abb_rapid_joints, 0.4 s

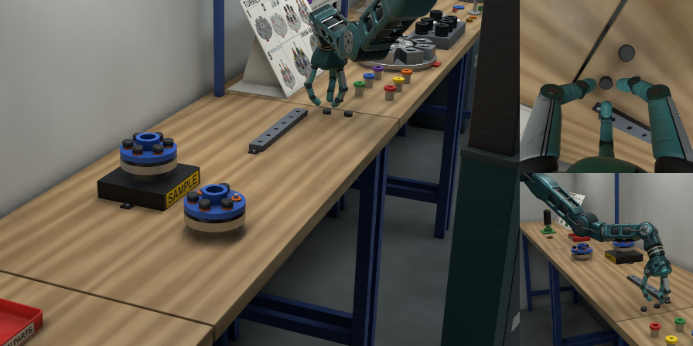R joints 36 45 50 -24 -63 -140, 529 -380 40, 0 0 -100, -32 95 0, 35, tips 0 -26 153, 22 13 152, -23 13 152. Torso joints 725. Base. Camera -645 1513 760, 55 -74 -39, -80 -60 1
MoveAbsJ [36.2,44.8,50.3,-24.5,-63.0,-140.1], vmax, fine, tool0;
g_MoveTo 35.3;
Set_thumb [0.0,-25.9,152.5];
Set_index [22.1,12.7,152.3];
Set_middle [-22.8,13.2,152.0];
Set_torso [725.2];
Set_base [0.0,0.0,0.0];

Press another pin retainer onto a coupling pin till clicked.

MoveAbsJ [36.2,44.9,47.6,-25.1,-60.6,-138.9], vmax, fine, tool0;
Set_thumb [0.0,-26.0,152.5];
Set_index [21.9,12.9,152.0];
Set_middle [-22.0,12.5,152.0];
